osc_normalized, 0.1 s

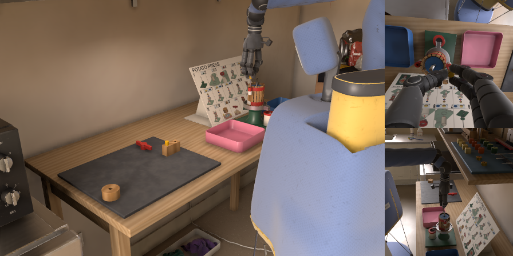R 640 -104 259, -3 3 -100, -42 91 4, 1, tips 0 -13 177, 15 10 178, -15 11 178. Base. Camera -750 775 645, 85 -36 -37, -39 -92 0

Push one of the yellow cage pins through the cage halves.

[-0.001, 0.001, -0.011, -0.006, 0.004, 0.000, 1.00, 0.000, 0.000, 0.000, 0.000, 0.000, 0.000, 0.000, 0.000, 0.000, 0.000, 0.000, 0.000]
